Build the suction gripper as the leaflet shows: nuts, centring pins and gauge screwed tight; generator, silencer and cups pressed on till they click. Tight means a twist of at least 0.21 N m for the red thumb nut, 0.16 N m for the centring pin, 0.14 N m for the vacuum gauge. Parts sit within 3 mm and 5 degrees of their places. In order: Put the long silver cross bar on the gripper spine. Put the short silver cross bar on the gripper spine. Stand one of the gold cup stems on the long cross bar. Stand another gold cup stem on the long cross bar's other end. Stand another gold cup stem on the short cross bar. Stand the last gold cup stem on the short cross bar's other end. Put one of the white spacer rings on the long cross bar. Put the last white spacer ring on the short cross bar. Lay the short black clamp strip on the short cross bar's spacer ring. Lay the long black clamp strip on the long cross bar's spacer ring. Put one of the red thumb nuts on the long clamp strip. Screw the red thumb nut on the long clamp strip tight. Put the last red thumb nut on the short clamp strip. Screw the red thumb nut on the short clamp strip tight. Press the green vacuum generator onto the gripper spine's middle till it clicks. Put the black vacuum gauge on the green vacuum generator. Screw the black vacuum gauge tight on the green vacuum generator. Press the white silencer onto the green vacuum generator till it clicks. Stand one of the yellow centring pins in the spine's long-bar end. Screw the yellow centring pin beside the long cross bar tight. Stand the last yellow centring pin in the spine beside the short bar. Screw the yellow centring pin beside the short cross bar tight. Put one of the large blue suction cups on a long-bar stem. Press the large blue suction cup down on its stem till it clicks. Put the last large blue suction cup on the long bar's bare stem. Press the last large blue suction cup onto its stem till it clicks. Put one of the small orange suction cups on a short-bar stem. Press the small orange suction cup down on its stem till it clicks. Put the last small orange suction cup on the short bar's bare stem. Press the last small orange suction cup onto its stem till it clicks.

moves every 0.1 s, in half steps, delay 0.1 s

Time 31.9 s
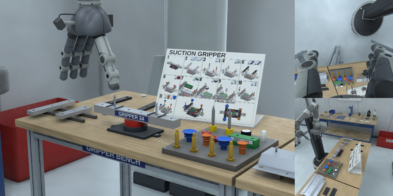C513 R463550554500600500435500576153t500408676i530590678m500590678r470590678e408443626

hold
B500500496
B500500485
B500500470
R499500497 B499500456
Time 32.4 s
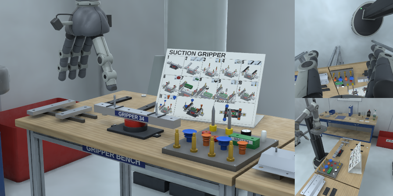C513 R461550549500600500439500579153t500408676i530590678m500590678r470590678e409443624

B499500445
B499500437
R498500499 B499500431
B499500430
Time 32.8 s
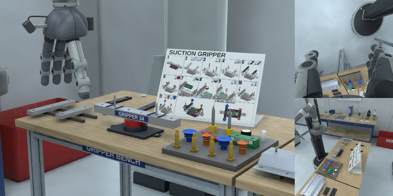C513 R448550528500600500455500589153t500408676i530590678m500590678r470590678e411443612

B499500431
B499500436
B499500444
B499500454
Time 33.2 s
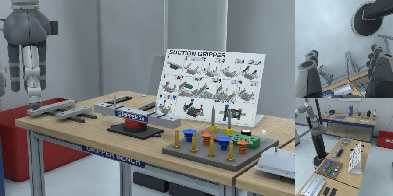C513 R430550510500600500474500596153t500408676i530590678m500590678r470590678e411443599

R502500501 B499500467
B500500482
B503500495
R504498502 B512500503
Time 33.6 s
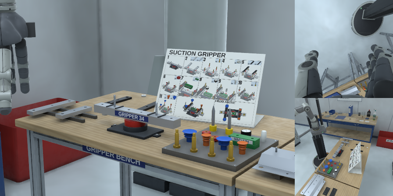C513 R424550505500600500480500598153t500408676i530590678m500590678r470590678e411443595

R504500502 B526500507
B540500510
B550501513
R504500502 B555501514
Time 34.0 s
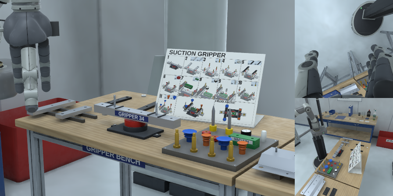C513 R444550511500600500477500597153t500408676i530590678m500590678r470590678e427443601

B557501512
B555501512
B549501511
B540500508
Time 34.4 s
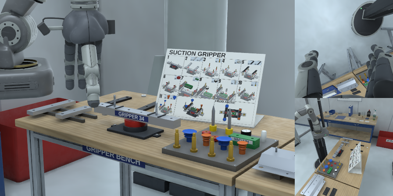C513 R471550520500600500473500596153t500408676i530590678m500590678r470590678e450443609

B527500505
B512500504
B501500507
B495500518
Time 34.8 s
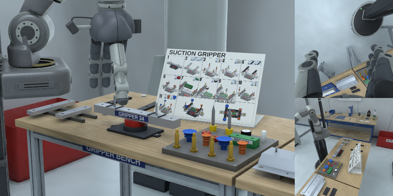C513 R479550523500600500472500596153t500408676i530590678m500590678r470590678e457443612

B492500534
R503500504 B490500548
R503500504 B487499558
B485499565
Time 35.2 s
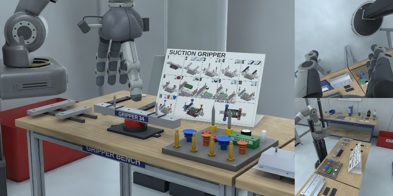C513 R487550534500600500459500591153t500408676i530590678m500590678r470590678e453443619

B484499569
B485499570
B485499567
B486499559
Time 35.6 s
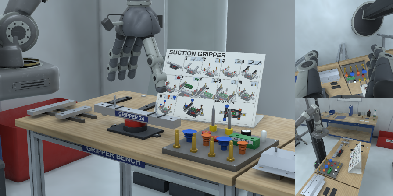C513 R495550553500600500441500580153t500408676i530590678m500590678r470590678e444443628

B489500549
B492500537
B495500524
R500500500
